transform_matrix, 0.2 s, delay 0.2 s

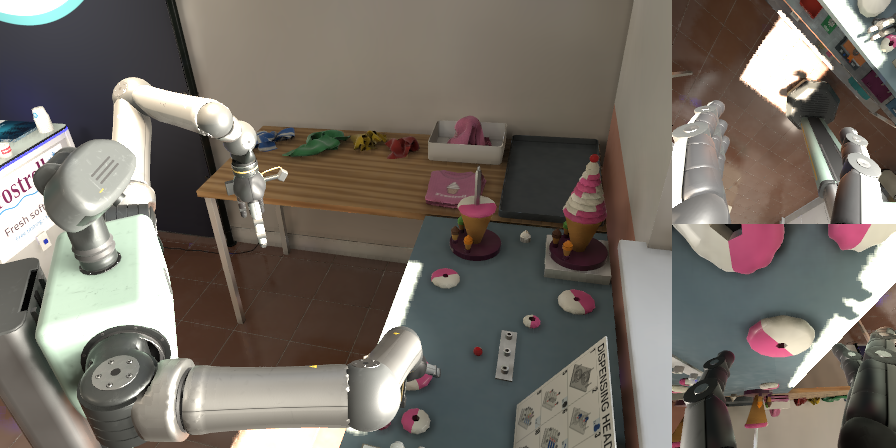R 611 18 835, 22 49 -84, -90 44 2, 116, tips 0 -69 146, 23 98 133, 0 64 148, -23 102 130. L 347 321 1158, 0 0 -100, 0 -100 0, 126, tips 0 76 145, 23 -74 147, 0 -74 147, -23 -74 147. Base. Camera 269 -854 1902, 19 81 -55, 95 -29 -10
right matrix: -0.380 -0.897 0.223 0.611 -0.754 0.441 0.488 0.018 -0.536 0.017 -0.844 0.835; gripper: 0.116; thumb: 0.000 -0.069 0.146; index: 0.023 0.098 0.133; middle: 0.000 0.064 0.148; ring: -0.023 0.102 0.130
left matrix: 1.000 -0.001 -0.004 0.347 -0.001 -1.000 -0.001 0.321 -0.004 0.001 -1.000 1.158; gripper: 0.126; thumb: 0.000 0.076 0.145; index: 0.023 -0.074 0.147; middle: 0.000 -0.074 0.147; ring: -0.023 -0.074 0.147
base: 0.000 0.000 0.000

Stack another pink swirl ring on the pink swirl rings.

right matrix: -0.381 -0.897 0.225 0.626 -0.753 0.442 0.487 0.043 -0.536 0.016 -0.844 0.797; gripper: 0.119; thumb: 0.000 -0.070 0.145; index: 0.023 0.099 0.132; middle: 0.000 0.068 0.146; ring: -0.023 0.102 0.129
left matrix: 1.000 -0.001 -0.003 0.347 -0.001 -1.000 -0.002 0.321 -0.003 0.002 -1.000 1.158
